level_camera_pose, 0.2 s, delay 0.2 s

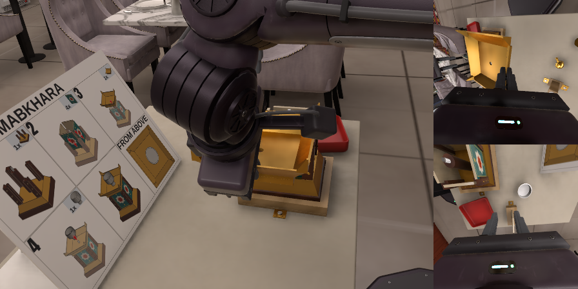R 39 325 829, -1 100 1, -96 -1 29, 36. L 18 299 422, 18 79 59, -23 62 -75, 2. Camera 1296, -4 53 85, 100 8 0
R510581457499600501404499529036 L505575355518579559477562425002

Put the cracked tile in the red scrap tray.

R518580449500600500404499529028 L505575356518578560477562425000
